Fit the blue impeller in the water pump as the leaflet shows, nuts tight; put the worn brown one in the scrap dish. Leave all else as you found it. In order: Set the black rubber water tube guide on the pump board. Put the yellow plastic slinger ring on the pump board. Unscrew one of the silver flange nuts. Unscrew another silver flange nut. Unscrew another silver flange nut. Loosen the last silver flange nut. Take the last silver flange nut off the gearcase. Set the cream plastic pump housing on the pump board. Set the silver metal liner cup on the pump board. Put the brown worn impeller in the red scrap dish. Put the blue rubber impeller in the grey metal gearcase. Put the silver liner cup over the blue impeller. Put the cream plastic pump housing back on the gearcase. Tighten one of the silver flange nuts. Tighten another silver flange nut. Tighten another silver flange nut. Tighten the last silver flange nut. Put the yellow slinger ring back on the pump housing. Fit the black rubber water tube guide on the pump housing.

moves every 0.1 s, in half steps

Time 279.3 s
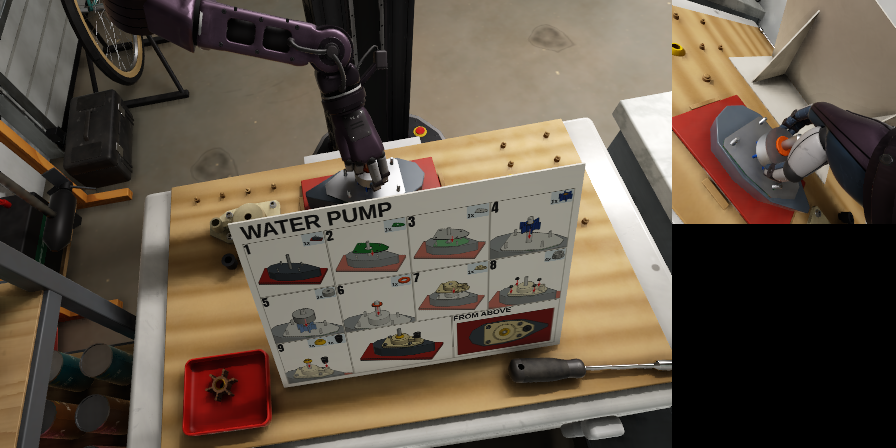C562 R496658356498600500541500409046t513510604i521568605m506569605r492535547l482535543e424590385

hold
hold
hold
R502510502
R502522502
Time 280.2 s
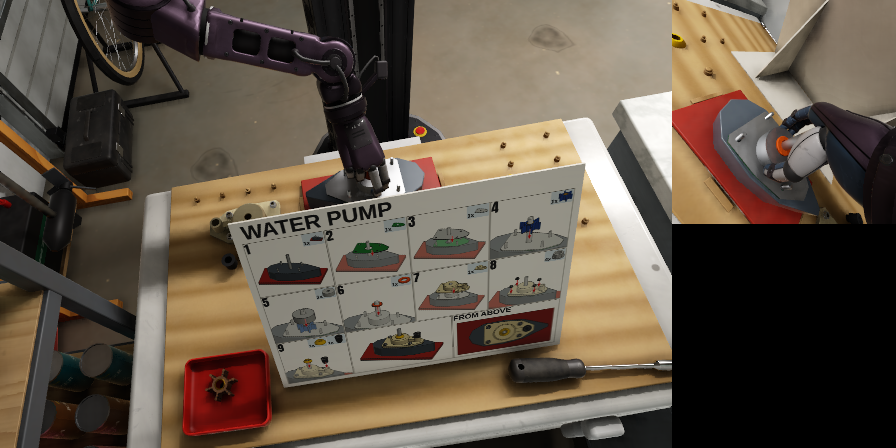C562 R496663356498600500541500409046t513510604i521568605m506569605r492535547l482535543e425593384

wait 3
R502500502t500508499i499496500m500496499
Rt499500500i500499500m500499500
Rt500498500i500502500m500502500
Rt500496500i500504500m500504500
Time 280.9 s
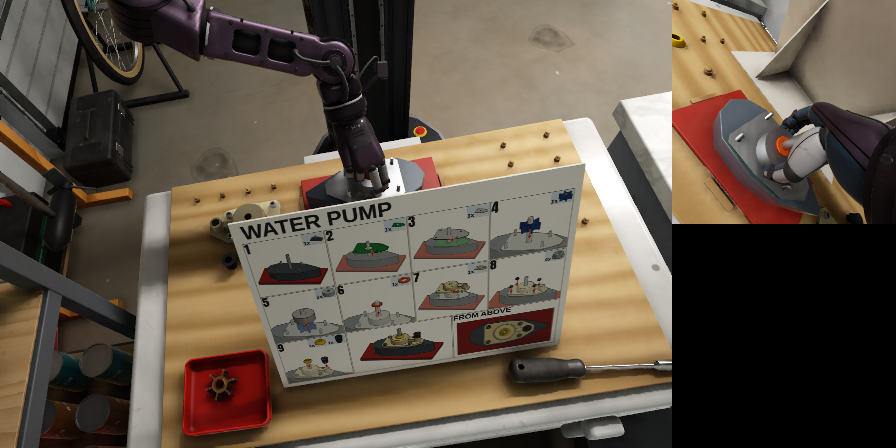C562 R496663356498600499541500409048t512508604i521569605m506570605r492535547l482535543e425593384

Rt501490500i500511500m500511500r500500501l500500501
Rt500489500r500499505l501498502
Rt500492500r500499504l500498504
Rt500497500i499502500l500499503
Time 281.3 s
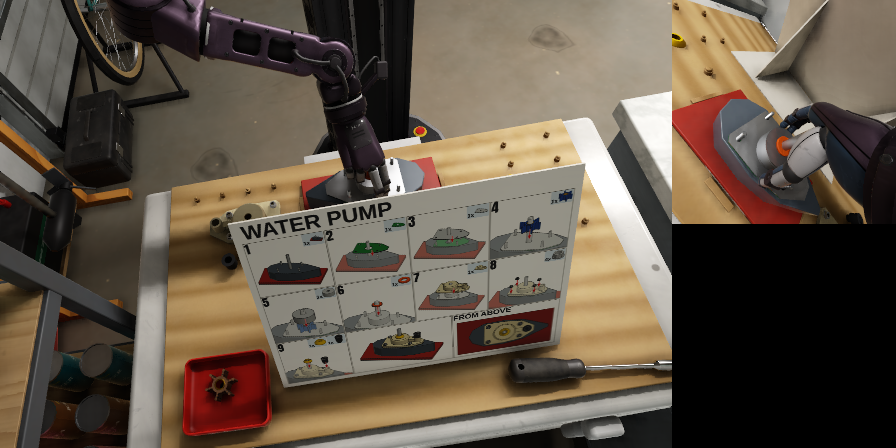C562 R496663356498600500541500409069t513498605i521580605m506580605r492534550l482533545e425593384

R500490502r500500502l500500502
R500472502t500501500l500501503
R502450502
R502430502r500500502
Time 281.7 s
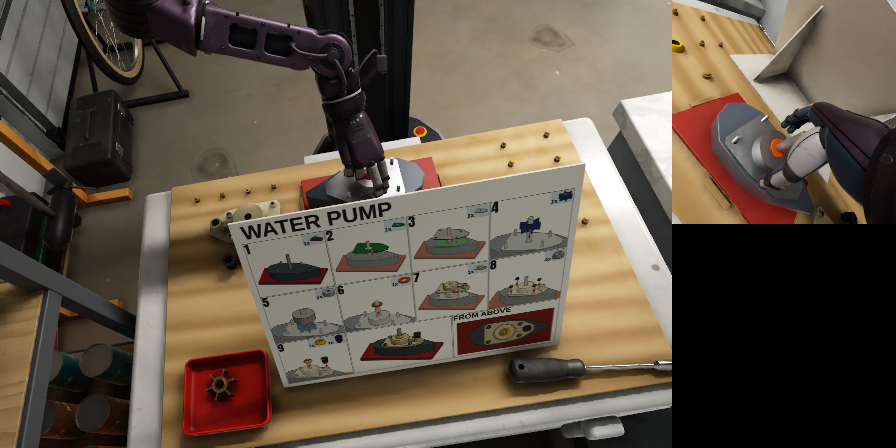C562 R496658356498600499540500409069t513498605i520580605m506580605r492534552l482534548e424591385

R502422502l500500501
R502424502e487462515
R496440500r500499502l501499501
R486462497
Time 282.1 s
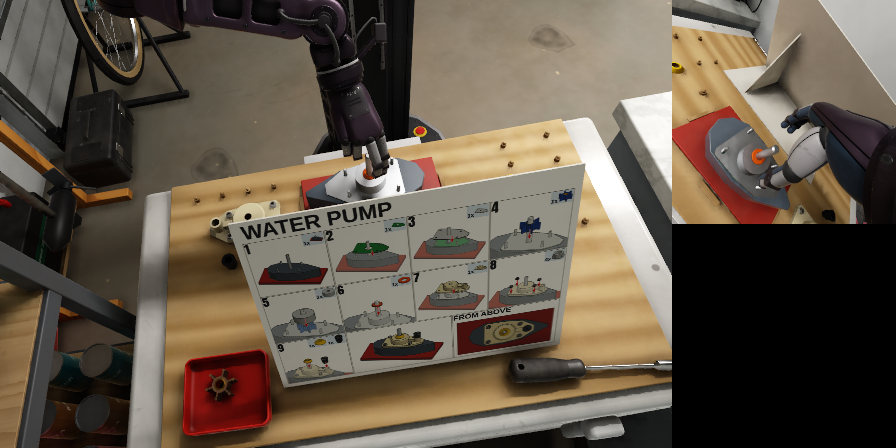C562 R496645356498600499541500409069t513499605i520580605m506580605r492534554l482534549e422585388

R463488493
R437516487
R418534483
R408542482
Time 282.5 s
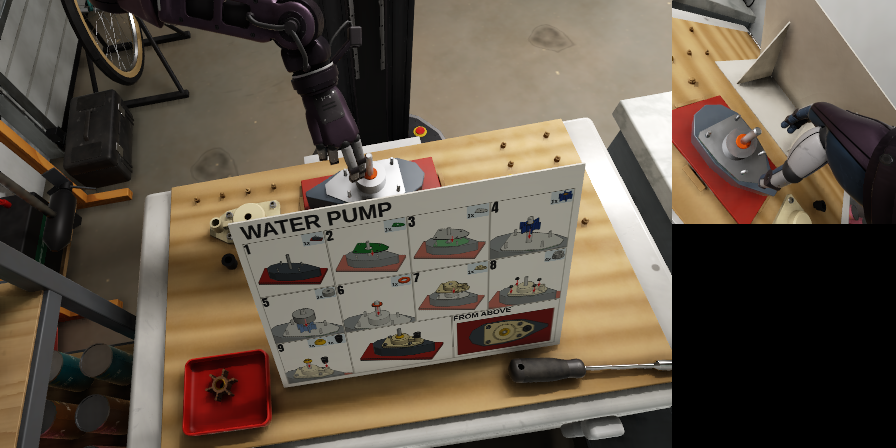C562 R485646353498600500541500409069t513499605i520580605m506580605r492533555l482533550e413589396

R406542482500500498500
R406542482
R406542482
R408542482500502500500
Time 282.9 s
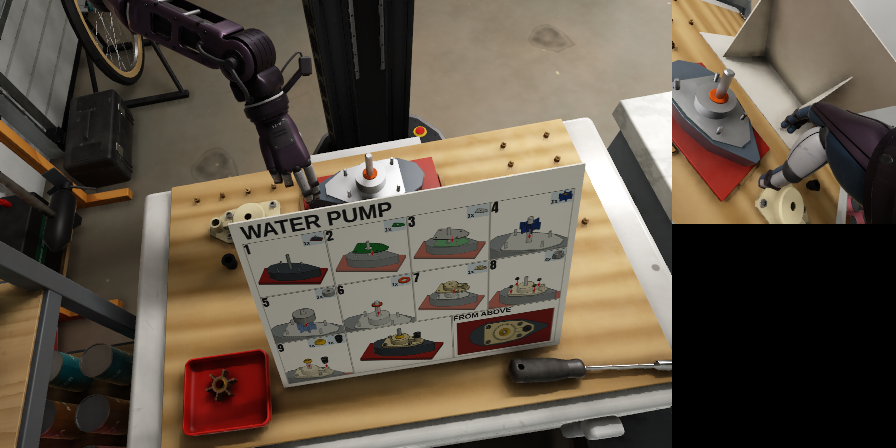C562 R467654350500600500541500409069t513499605i520580605m506580605r492533555l482533550e403597409

R406542480
R408540480
R412538481
R420534485500500500500
